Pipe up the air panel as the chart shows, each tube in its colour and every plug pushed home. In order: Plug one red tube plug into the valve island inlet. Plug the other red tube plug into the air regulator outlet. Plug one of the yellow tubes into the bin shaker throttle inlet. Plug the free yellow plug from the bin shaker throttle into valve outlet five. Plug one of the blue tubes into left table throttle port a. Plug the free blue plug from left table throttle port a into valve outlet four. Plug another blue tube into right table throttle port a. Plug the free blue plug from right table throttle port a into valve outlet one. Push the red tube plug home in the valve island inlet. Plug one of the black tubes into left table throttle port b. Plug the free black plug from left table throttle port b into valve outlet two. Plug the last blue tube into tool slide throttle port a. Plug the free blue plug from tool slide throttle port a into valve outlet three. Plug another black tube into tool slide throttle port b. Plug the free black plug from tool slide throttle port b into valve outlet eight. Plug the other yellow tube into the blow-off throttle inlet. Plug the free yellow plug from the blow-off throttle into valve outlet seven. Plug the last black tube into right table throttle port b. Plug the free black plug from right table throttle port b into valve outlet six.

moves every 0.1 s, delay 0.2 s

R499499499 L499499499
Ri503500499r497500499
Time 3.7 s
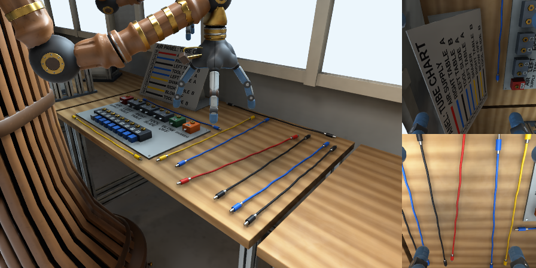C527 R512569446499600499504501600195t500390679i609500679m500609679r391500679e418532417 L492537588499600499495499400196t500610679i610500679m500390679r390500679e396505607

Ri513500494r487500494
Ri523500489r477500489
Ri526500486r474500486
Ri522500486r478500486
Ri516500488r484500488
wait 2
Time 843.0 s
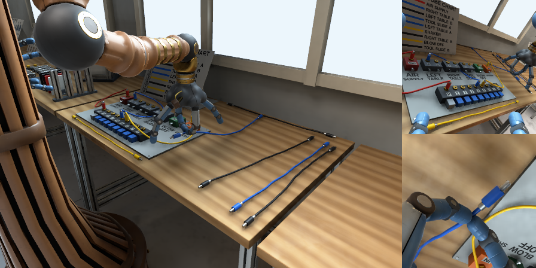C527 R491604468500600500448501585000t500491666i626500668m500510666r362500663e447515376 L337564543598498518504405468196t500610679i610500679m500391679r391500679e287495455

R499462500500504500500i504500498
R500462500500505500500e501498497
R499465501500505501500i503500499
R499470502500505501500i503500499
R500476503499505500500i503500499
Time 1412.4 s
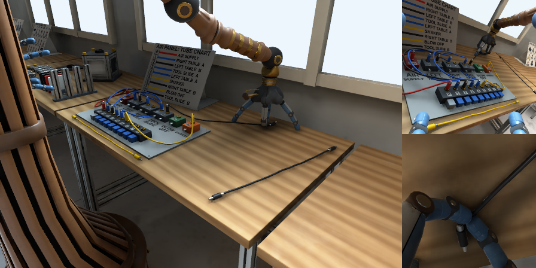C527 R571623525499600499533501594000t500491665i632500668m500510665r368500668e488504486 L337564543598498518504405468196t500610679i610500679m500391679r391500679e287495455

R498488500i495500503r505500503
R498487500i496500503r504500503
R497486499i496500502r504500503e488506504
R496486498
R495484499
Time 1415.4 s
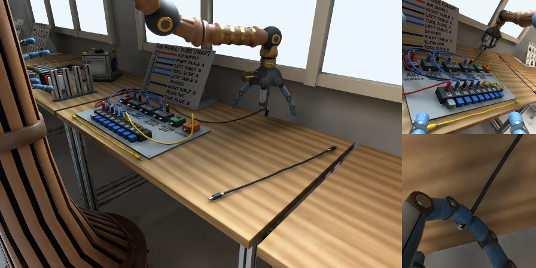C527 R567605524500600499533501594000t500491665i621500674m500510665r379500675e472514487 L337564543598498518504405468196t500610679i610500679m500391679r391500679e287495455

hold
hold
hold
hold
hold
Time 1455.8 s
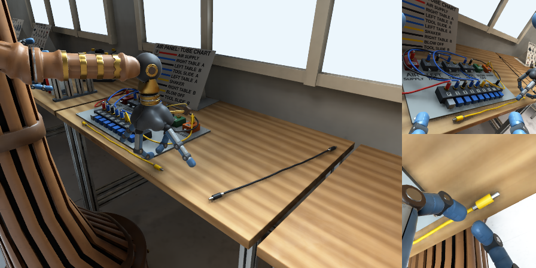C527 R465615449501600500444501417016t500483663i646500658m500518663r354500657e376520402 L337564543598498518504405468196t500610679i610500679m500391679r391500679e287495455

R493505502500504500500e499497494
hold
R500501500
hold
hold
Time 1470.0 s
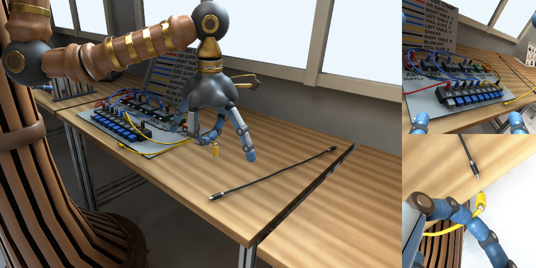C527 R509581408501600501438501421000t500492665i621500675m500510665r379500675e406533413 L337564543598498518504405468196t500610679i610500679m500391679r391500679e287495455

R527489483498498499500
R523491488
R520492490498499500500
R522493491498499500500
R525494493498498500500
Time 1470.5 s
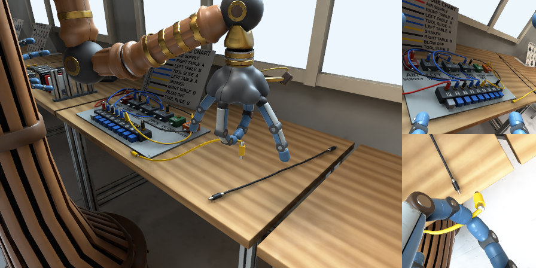C527 R524575398501600502441502419000t500492665i621500675m500510665r379500675e430537432 L337564543598498518504405468196t500610679i610500679m500391679r391500679e287495455

R528494494498498500500
R532494496498497500500
R536495500498495500500
R539495505498494499500
R540494508498494499500
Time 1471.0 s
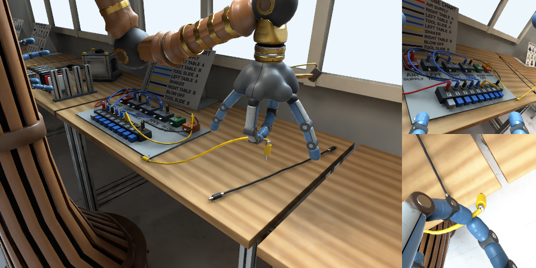C527 R539572394500600502445502416000t500492665i621500675m500510665r379500675e457532452 L337564543598498518504405468196t500610679i610500679m500391679r391500679e287495455

R540494511498494499500
R540495513498494499500
R539496514498494499500
R537497515499493499500
R533497516499493499500
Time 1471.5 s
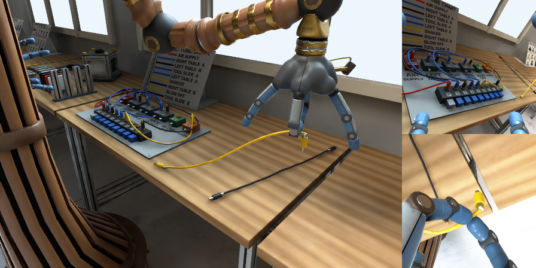C527 R561570400500600502455501411000t500492665i621500675m500510665r379500675e476523456 L337564543598498518504405468196t500610679i610500679m500391679r391500679e287495455

R530497519499493499500
R528497523499492499500
R526497526499491499500
R525498529500491499500
R523498532500491499500
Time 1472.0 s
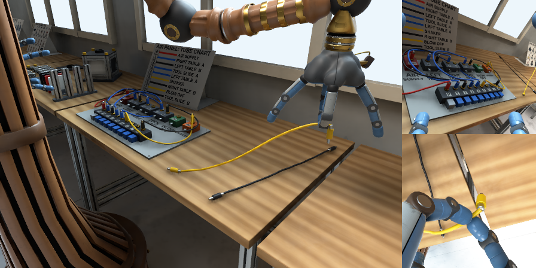C527 R578570410500600500468500405000t500492665i621500675m500510665r379500675e488515459 L337564543598498518504405468196t500610679i610500679m500391679r391500679e287495455

R522499534500491499500
R519499533500491499500
R513499527500493499500
R507499518501496499500
R502499508
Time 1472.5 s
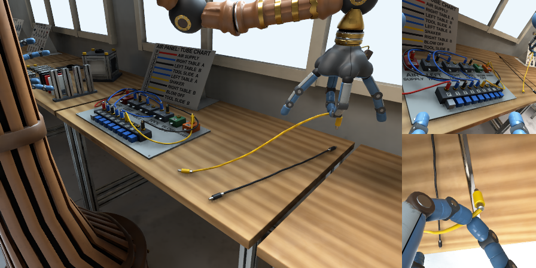C527 R591570427500600500485500401000t500492665i621500675m500510665r379500675e494509463 L337564543598498518504405468196t500610679i610500679m500391679r391500679e287495455

hold
hold
hold
hold
hold
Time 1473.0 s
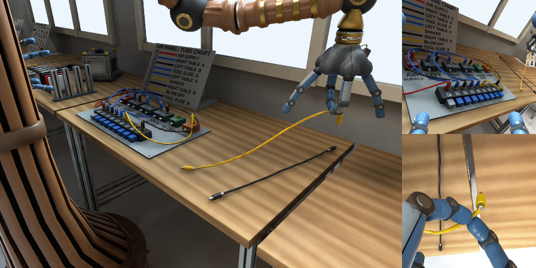C527 R592570430500600501487501401000t500492665i621500675m500510665r379500675e495508464 L337564543598498518504405468196t500610679i610500679m500391679r391500679e287495455

R498497500
R497497500
hold
hold
hold
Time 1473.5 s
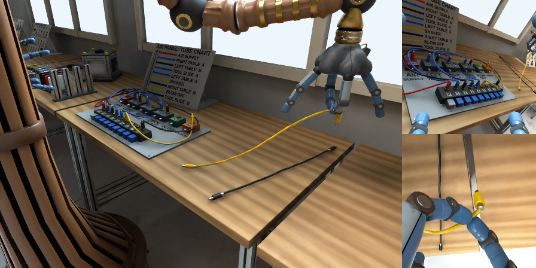C527 R592570430500600501487501401000t500492665i621500675m500510665r379500675e494509464 L337564543598498518504405468196t500610679i610500679m500391679r391500679e287495455

hold
hold
hold
hold
hold
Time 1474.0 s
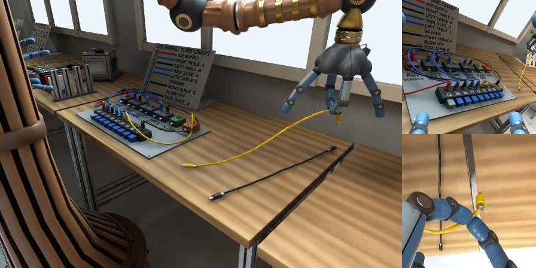C527 R592570430500600501487501401000t500492665i621500675m500510665r379500675e494509464 L337564543598498518504405468196t500610679i610500679m500391679r391500679e287495455

hold
hold
hold
hold
hold
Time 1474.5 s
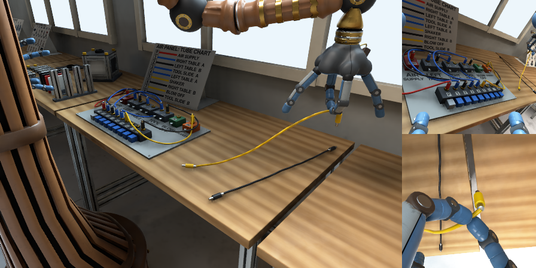C527 R592570430500600501487501401000t500492665i621500675m500510665r379500675e494509464 L337564543598498518504405468196t500610679i610500679m500391679r391500679e287495455

hold
hold
hold
hold
R498498511500497500500
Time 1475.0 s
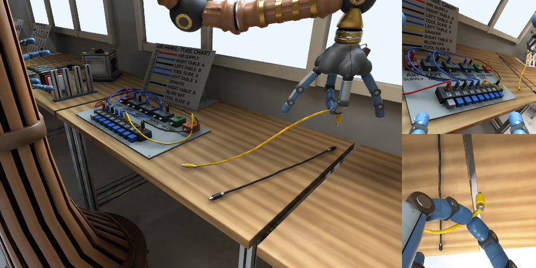C527 R592570430500600501487501401000t500492665i621500675m500510665r379500675e494509464 L337564543598498518504405468196t500610679i610500679m500391679r391500679e287495455

R498499523500493500500
R496498535499490500500
R493498542499488500500
R492498544500487500500
R491498543501487500500
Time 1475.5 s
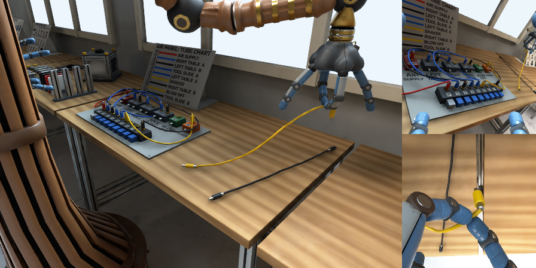C527 R591569441500600500498500400000t500492665i621500675m500510665r379500675e492509467 L337564543598498518504405468196t500610679i610500679m500391679r391500679e287495455

R489497541501487500500
R486498540500487500500
R486499539500487500500
R486499538501487500500
R485500538501487500500
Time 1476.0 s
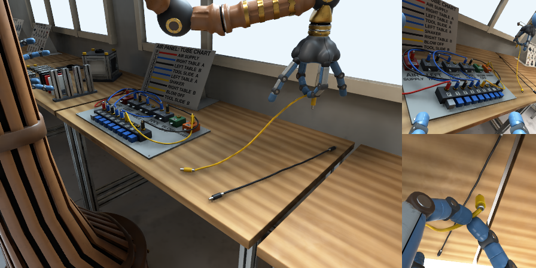C527 R586569464501600500523500403000t500492665i621500675m500510665r379500675e484513474 L337564543598498518504405468196t500610679i610500679m500391679r391500679e287495455

R483499538500487500500
R479499538500486501500
R475501538501486501500
R473500537501486500500
R471500536500486500500
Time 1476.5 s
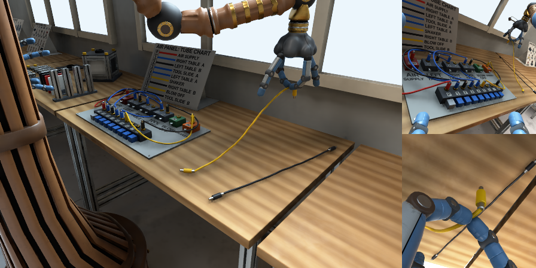C527 R577570485500600500547500412000t500492665i621500675m500510665r379500675e476516479 L337564543598498518504405468196t500610679i610500679m500391679r391500679e287495455

R469500534500486501500
R467500532500486501500
R467500529501486501500
R468502524501486501500
R468502520501486501500
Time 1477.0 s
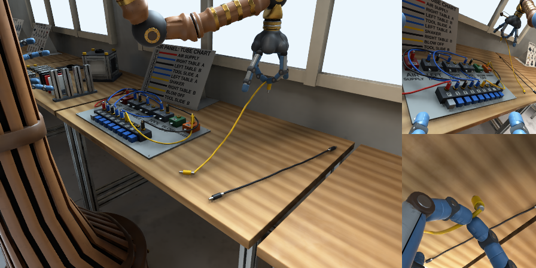C527 R560570504501600500569500427000t500492665i621500675m500510665r379500675e463522480 L337564543598498518504405468196t500610679i610500679m500391679r391500679e287495455

R467502517500487501500
R465504516500487501500
R464505517500487500500
R463505517501488500500
R462506516501488501500
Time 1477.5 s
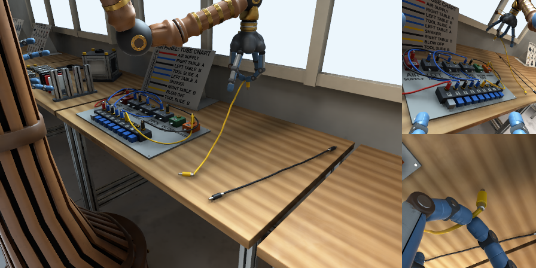C527 R543572515500600500585500448000t500492665i621500675m500510665r379500675e452527475 L337564543598498518504405468196t500610679i610500679m500391679r391500679e287495455

R464506514500487501500
R465506512500487501500
R466507509500487501500
R469507506500488501500
R481503503500493501500
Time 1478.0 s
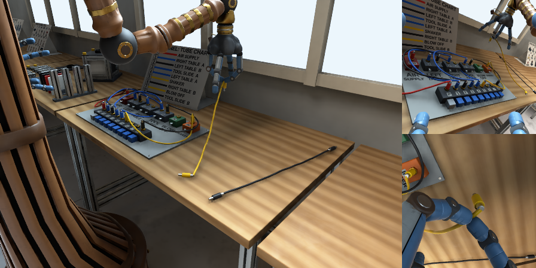C527 R523575524500600500595500470000t500492665i621500675m500510665r379500675e442532467 L337564544598498518504405468196t500610679i610500679m500391679r391500679e287495455

hold
hold
hold
hold
R500500499
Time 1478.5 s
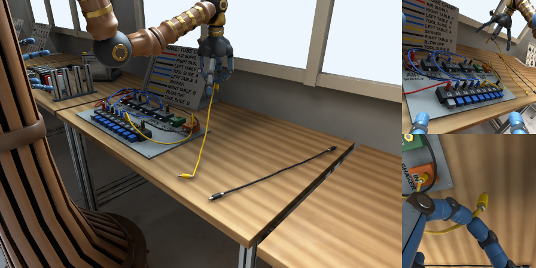C527 R516577525500600500598500478000t500492665i621500675m500510665r379500675e438534463 L337564543598498518504405468196t500610679i610500679m500391679r391500679e287495455

R501501499
hold
hold
hold
hold
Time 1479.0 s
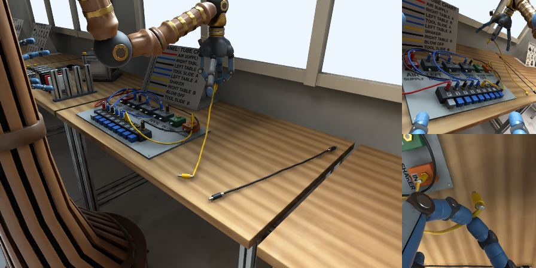C527 R517577525499600500598501478000t500492665i621500675m500510665r379500675e438534463 L337564543598498518504405468196t500610679i610500679m500391679r391500679e287495455

hold
R498500499500499500500
R489502500500495500500
R479505501500491500500
R475506500500491500500
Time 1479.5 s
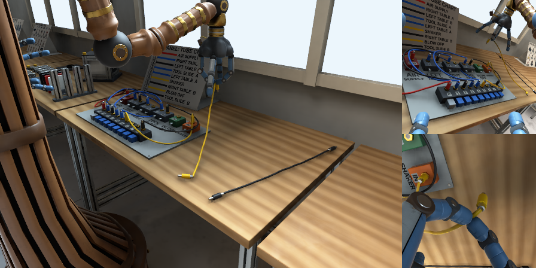C527 R516577525499600500598501479000t500492665i621500675m500510665r379500675e438534463 L337564543598498518504405468196t500610679i610500679m500391679r391500679e287495455

R476505499500493500500
R477506499500494500500
R477507499501493500500
R477507499500493500500
R478506498500494501500
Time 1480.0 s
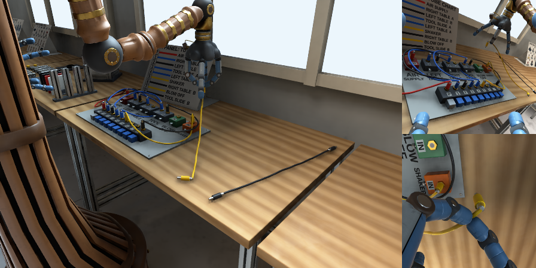C527 R503581525500600500600500494000t500492665i621500675m500510665r379500675e433536455 L337564543598498518504405468196t500610679i610500679m500391679r391500679e287495455

R478506498500494501500
R478507497500493500500
R479507498500493500500
R481507497500494501500
R482507497500494501500
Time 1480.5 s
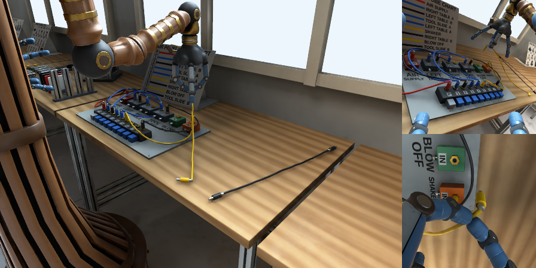C527 R491584524500600500600500507000t500492665i621500675m500510665r379500675e429537446 L337564543598498518504405468196t500610679i610500679m500391679r391500679e287495455

R484507497500493500500
R486507497500493500500
R488507497500494501500
R490507499501494501500
R493507500500493501500
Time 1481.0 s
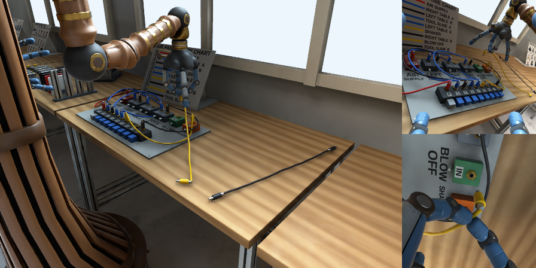C527 R482588523500600500598500519000t500492665i621500675m500510665r379500675e427537439 L337564543598498518504405468196t500610679i610500679m500391679r391500679e287495455

R495508499500494500500
R497508499500495500500
R499508499
R501507500
R501508500
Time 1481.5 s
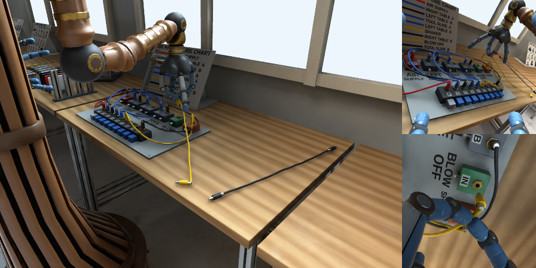C527 R479593523499600500595501530000t500492665i621500675m500510665r379500675e426537436 L337564543598498518504405468196t500610679i610500679m500391679r391500679e287495455

R501509500
R500510500
R500509499
R500507499
R500504499
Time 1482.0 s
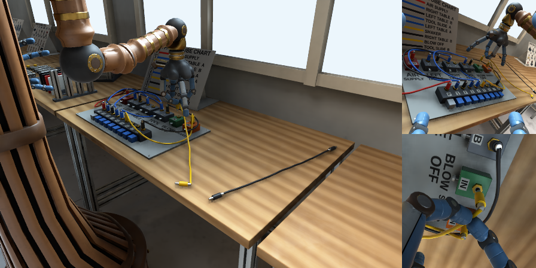C527 R479598523499600500595501530000t500492665i621500675m500510665r379500675e426537436 L337564543598498518504405468196t500610679i610500679m500391679r391500679e287495455

hold
R500500500
hold
hold
hold
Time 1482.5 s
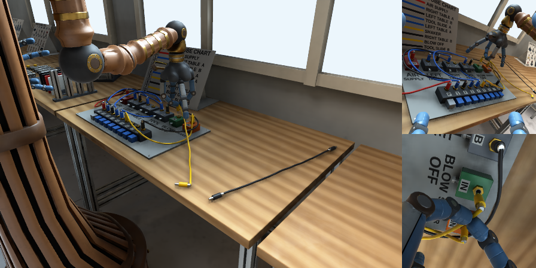C527 R479599523499600500595501530000t500492665i621500675m500510665r379500675e426537435 L337564543598498518504405468196t500610679i610500679m500391679r391500679e287495455

hold
hold
hold
hold
hold
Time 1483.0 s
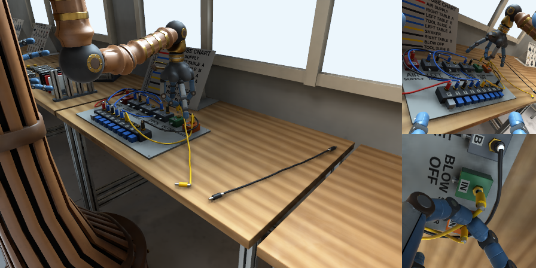C527 R479599523499600500595501530000t500492665i621500675m500510665r379500675e426537435 L337564543598498518504405468196t500610679i610500679m500391679r391500679e287495455

hold
hold
hold
hold
hold
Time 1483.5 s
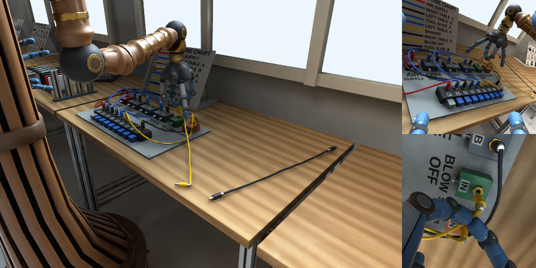C527 R479599523499600500595501530000t500492665i621500675m500510665r379500675e426537435 L337564543598498518504405468196t500610679i610500679m500391679r391500679e287495455

hold
hold
hold
hold
hold
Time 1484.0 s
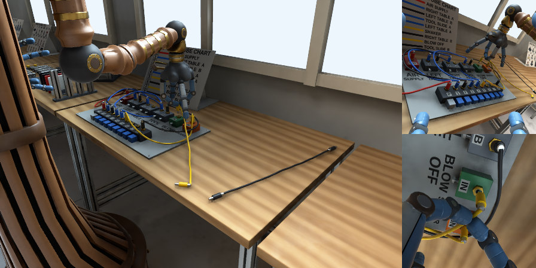C527 R479599523499600500595501530000t500492665i621500675m500510665r379500675e426537435 L337564543598498518504405468196t500610679i610500679m500391679r391500679e287495455

hold
hold
hold
hold
hold
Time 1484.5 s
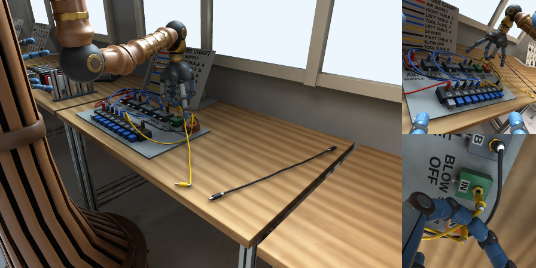C527 R479599523499600500595501530000t500492665i621500675m500510665r379500675e426537435 L337564543598498518504405468196t500610679i610500679m500391679r391500679e287495455

hold
hold
hold
hold
hold
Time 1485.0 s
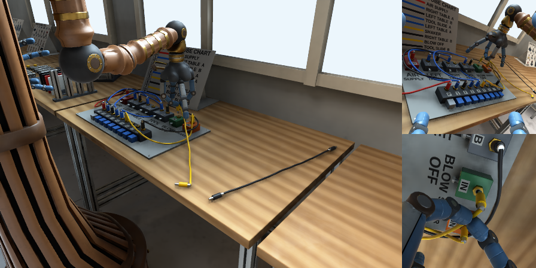C527 R479599523499600500595501530000t500492665i621500675m500510665r379500675e426537435 L337564543598498518504405468196t500610679i610500679m500391679r391500679e287495455

hold
hold
hold
hold
hold
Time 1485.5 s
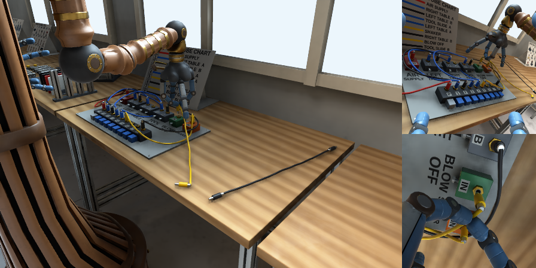C527 R479599523499600500595501530000t500492665i621500675m500510665r379500675e426537435 L337564543598498518504405468196t500610679i610500679m500391679r391500679e287495455

hold
hold
hold
hold
hold
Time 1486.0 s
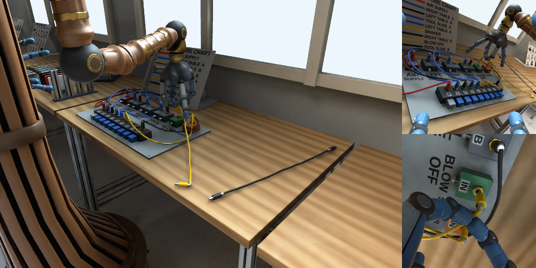C527 R479599523499600500595501530000t500492665i621500675m500510665r379500675e426537435 L337564543598498518504405468196t500610679i610500679m500391679r391500679e287495455

hold
hold
hold
hold
hold
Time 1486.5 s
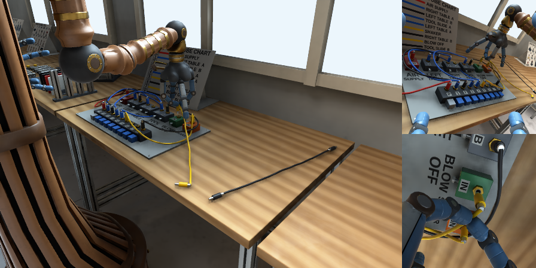C527 R479599523499600500595501530000t500492665i621500675m500510665r379500675e426537435 L337564543598498518504405468196t500610679i610500679m500391679r391500679e287495455

hold
hold
hold
hold
hold
